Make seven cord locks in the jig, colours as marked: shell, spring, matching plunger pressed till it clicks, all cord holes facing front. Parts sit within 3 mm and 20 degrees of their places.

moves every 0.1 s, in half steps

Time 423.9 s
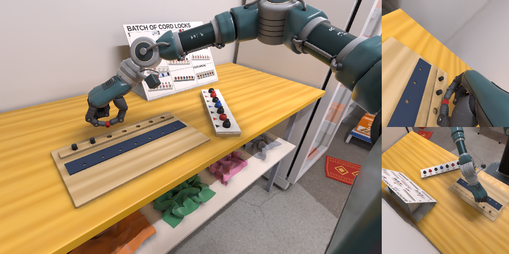C532 R443575372486599504412490454002t518534606i518558607m507544567r490542559l479541554e548505388

R512488488477524492500
R514494484477524492500
R514500482476526490500
R512504483476526490500
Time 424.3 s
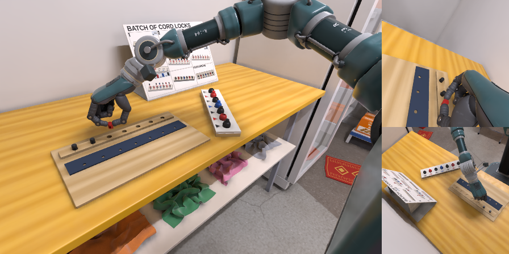C532 R446574369492599488404489474002t518534606i518558607m507544567r490542559l479541554e549502387

R511510485476524490500
R512514488476524490500
R508518491475526491500
R505520493477526492500
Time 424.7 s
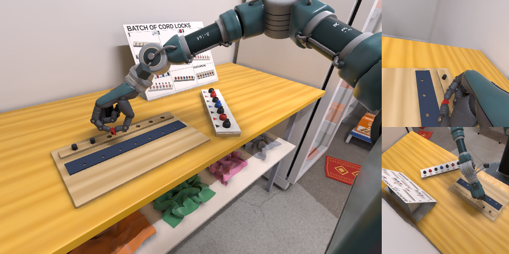C532 R448577366495595471400493495002t518534606i518557607m507544567r490542559l479541554e550502388

R503522497478524490500
R503524497478524490500
R503526497484518493500
R503526497491510496500
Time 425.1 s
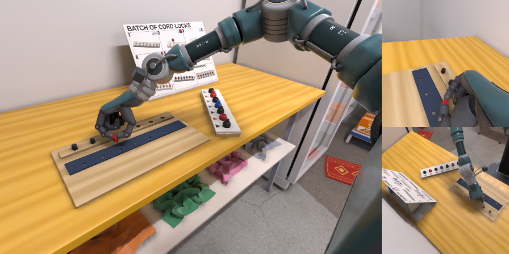C532 R449583366496591458401500510002t518534606i518557607m507544567r490542559l479541554e549504388

R501516498
hold
R499498497500500500500
hold
hold
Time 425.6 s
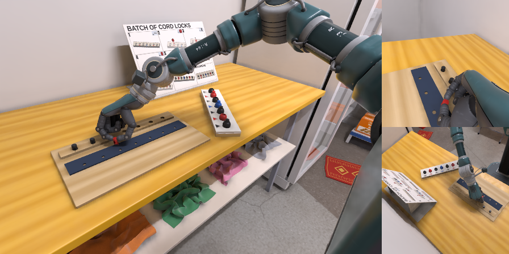C532 R449584366496590457401500511002t518534606i518557607m507544567r490542559l479541554e549505388

R502502496e496500498
R502504496e495498498
R502506496e495500498
Re495500498
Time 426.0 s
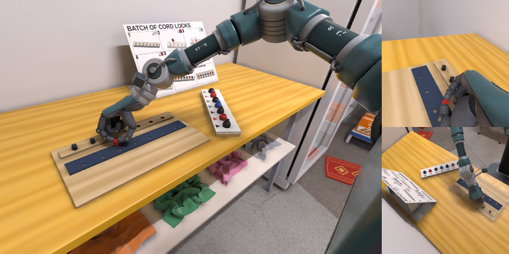C532 R449585366496590457401500511002t518534606i518557607m507544567r490542559l479541554e548504388

R499504497
R501504498
R501500498
R499498497t500503499
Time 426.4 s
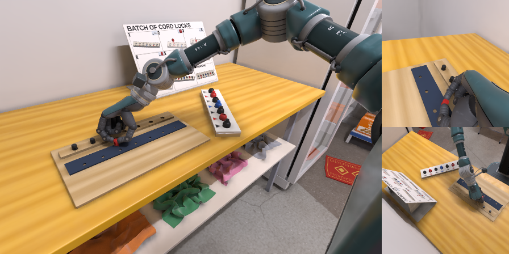C532 R449585366495590457401500511002t518534606i518557607m507544567r490542559l479541554e548504387

Rm500500499r500500499
hold
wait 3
Rt500501500i500499500
R502500496t500499500i500501500
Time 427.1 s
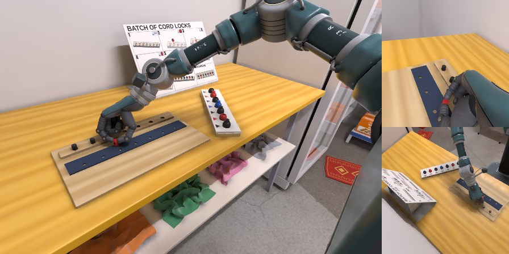C532 R449585366496590457401500511002t518534606i518557607m507544566r490541559l479541553e548504387

hold
Rt500498500i500502500
Rt500497500i500502500
Ri500503500
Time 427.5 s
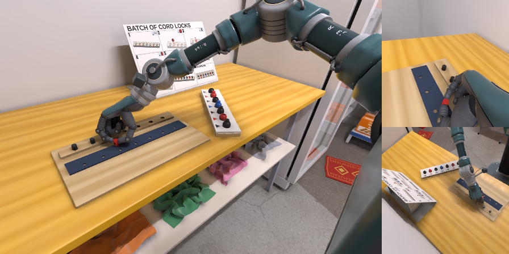C532 R449585365496590457401500511005t518532606i518559607m507544566r490541559l479541553e548504387

Rt500499500i499503500m500500502r500500502l500500502
Rm500500505l500499504
Rm500500506
Ri500501500m500500505r500500502l500499504
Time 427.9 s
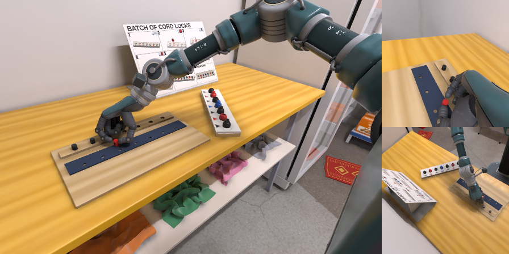C532 R449585365496590457401500511008t518531606i518562607m507543570r490541561l478540557e548504387

Rr500500502
Rm500500502
Ri500501500r500500502l501500501
R499490497t500498500i500502500r500500502
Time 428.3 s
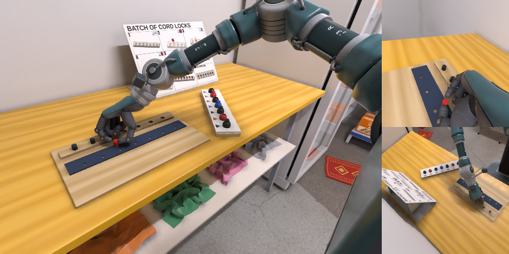C532 R449585365496590457401500511008t518531606i518564608m507543574r490541563l479539559e548504387

R501476498500498500500r500500502
R500474496503488503500
R499484497506476507500r500499501
R499492497506468507500r500499501
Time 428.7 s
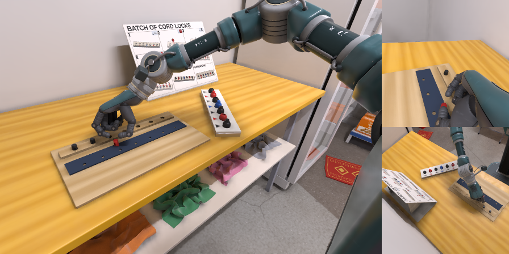C532 R449581365498591459400497499011t518529606i518565608m507543574r490541565l479539559e549504388

R499494497506464507500
R500494496508464508500
R500494496508466508500
R500494496508466508500
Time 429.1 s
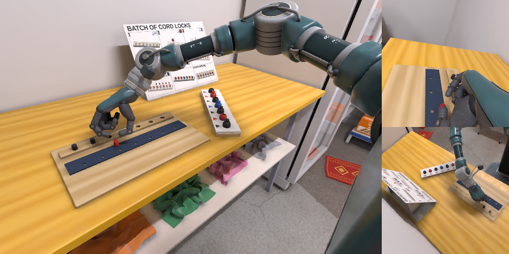C532 R449580365503593464404492472011t518529606i518565608m507543574r490540566l479539559e548512390

R499494497506464507500
R499492497506464507500
R500494496508466508500
R500494496508466508500
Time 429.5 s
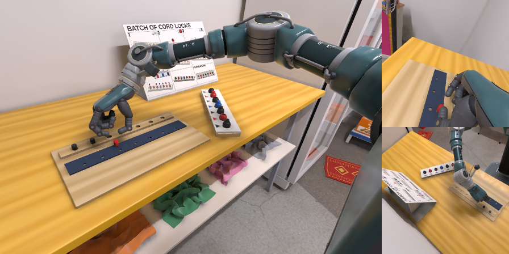C532 R449579365507595471416489447011t518529606i518565608m507543574r490540566l479539559e544517389

R498496495507464505500
R498496495508464506500
R498494495508466508500
R499494497506466507500
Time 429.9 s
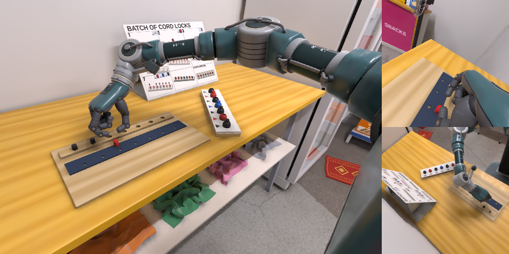C532 R448578365508597478433489426011t518529606i518565608m507543574r490540566l479539559e538519385

R500494496506466507500
R500494496508466508500
R502494496508464508500
R502496496508464506500
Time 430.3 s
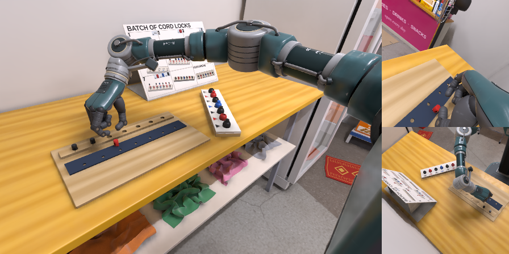C532 R448577365508599485456490411011t518529606i518565608m507543574r490540566l479539559e532521381

R500500496508466506500
R500500496508466508500
R502502496508464508500
R502504496508464506500
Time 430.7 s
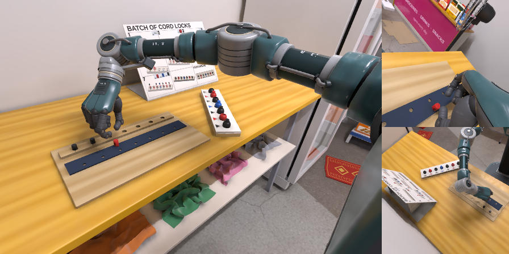C532 R448577366505600492482493402011t518529606i518565608m507543574r490540566l479539559e525522376

R502504495508466506500
R502504495508466508500
R502504495506466507500
R502508495507470505500
